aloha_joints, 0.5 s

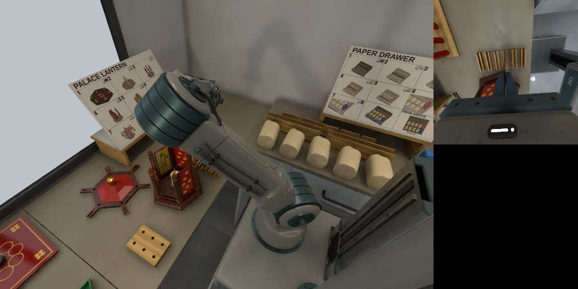R joints 143 -44 97 123 51 62 18, 419 -166 969, 0 0 -100, -100 1 0, 3. Torso joints 513. Base. Camera 101 339 1525, 34 -63 -70, -87 -49 1
[2.492, -0.765, 1.697, 2.144, 0.888, 1.090, 0.311, 0.03, 0.513, 0.000, 0.000, 0.000]

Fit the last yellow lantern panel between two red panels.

[2.382, -0.697, 1.494, 2.019, 0.731, 1.282, 0.413, 0.00, 0.513, 0.000, 0.000, 0.000]
